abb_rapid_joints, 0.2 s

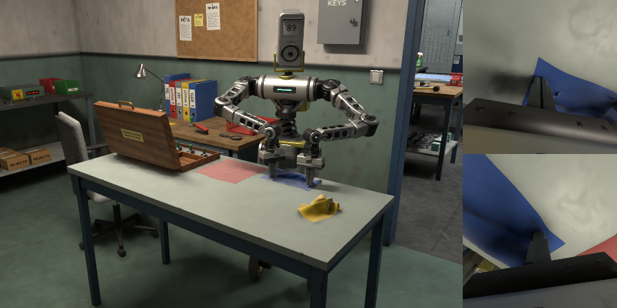R joints 79 7 -104 86 80 -73 36, 399 31 14, 0 1 -100, 71 -70 0, 0. L joints 56 45 -70 97 67 -88 40, 446 218 24, 0 0 -100, -13 -99 0, 2. Torso joints 465. Base. Camera 2089 550 680, -88 -37 -30, -39 92 -1
T_ROB_R: MoveAbsJ [79.0,7.1,-104.4,86.2,79.8,-73.5,36.4], vmax, fine, tool0;
T_ROB_R: g_MoveTo 0.0;
T_ROB_L: MoveAbsJ [56.2,44.9,-69.6,96.6,66.5,-88.2,40.3], vmax, fine, tool0;
T_ROB_L: g_MoveTo 1.9;
Set_torso [464.5];
Set_base [0.0,0.0,0.0];

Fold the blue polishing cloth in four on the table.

T_ROB_R: MoveAbsJ [78.9,8.1,-104.5,87.0,79.5,-73.6,38.4], vmax, fine, tool0;
T_ROB_L: MoveAbsJ [56.2,44.8,-69.6,96.6,66.5,-88.2,40.3], vmax, fine, tool0;
T_ROB_L: g_MoveTo 4.7;
